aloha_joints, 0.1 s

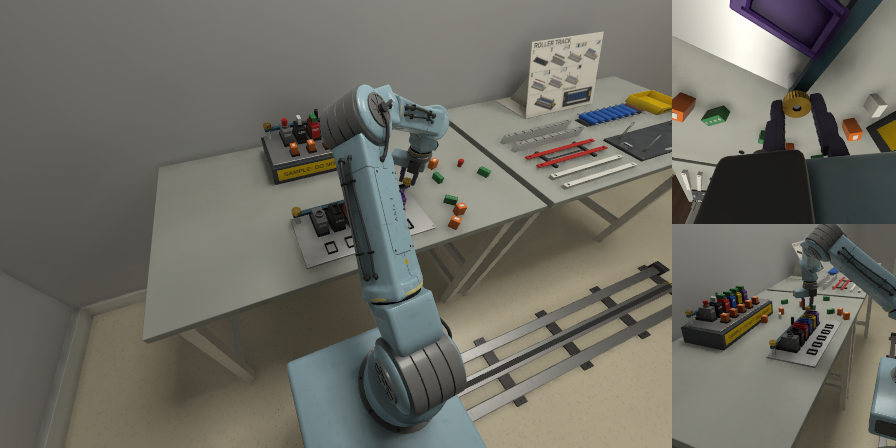R joints -2 51 -58 93 26 75 140, 527 -290 68, 0 0 -100, 76 65 0, 26. Torso joints 453. Base. Head -20 50. Camera 12 157 616, 60 -22 -77, -35 -94 0
[-0.037, 0.893, -1.005, 1.622, 0.462, 1.303, 2.440, 0.37, 0.453, 0.000, 0.000, 0.000, -0.358, 0.872]

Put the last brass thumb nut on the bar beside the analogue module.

[-0.098, 0.949, -1.123, 1.648, 0.537, 1.383, 2.730, 0.00, 0.453, 0.000, 0.000, 0.000, -0.358, 0.872]
